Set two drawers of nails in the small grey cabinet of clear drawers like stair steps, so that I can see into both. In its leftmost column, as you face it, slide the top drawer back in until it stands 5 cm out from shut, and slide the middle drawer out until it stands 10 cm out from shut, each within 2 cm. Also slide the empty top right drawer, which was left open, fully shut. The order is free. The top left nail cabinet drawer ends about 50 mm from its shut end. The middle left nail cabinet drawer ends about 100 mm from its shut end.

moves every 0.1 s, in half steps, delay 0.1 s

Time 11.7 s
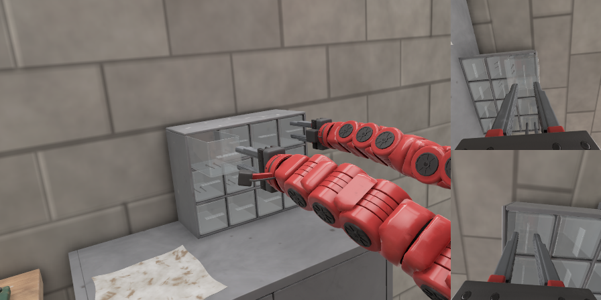C512 R546547514454501589500600499027e596553406 L503548441455500589499400500029e563563342

R519496460
R523496450
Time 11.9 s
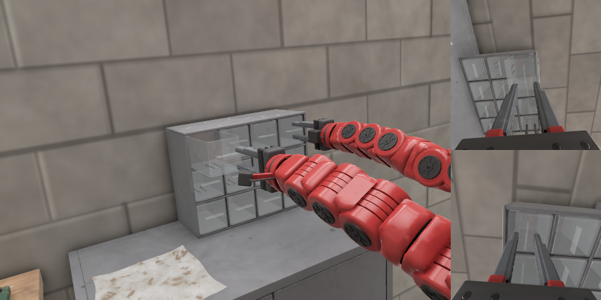C512 R548547511454501589500600499027e596554404 L503548441455500589499400500029e563563342

R525496447
R530498441
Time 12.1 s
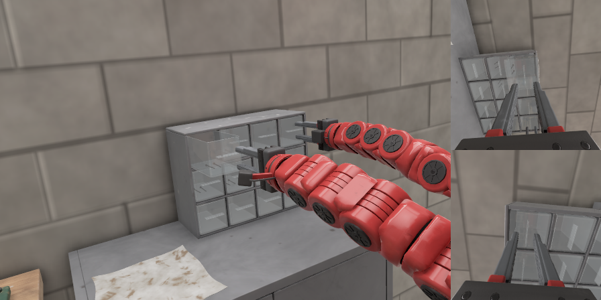C512 R549547509454501589500600499027e596555401 L503548441455500589499400500029e563563342

R530494441e501522444 L501498496
R530496441e501520444
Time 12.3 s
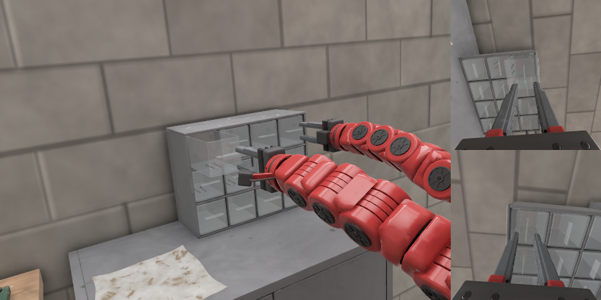C512 R551547505454501589500600499027e596557396 L503548441455500589499400500029e563563342

R528496443
R527496447
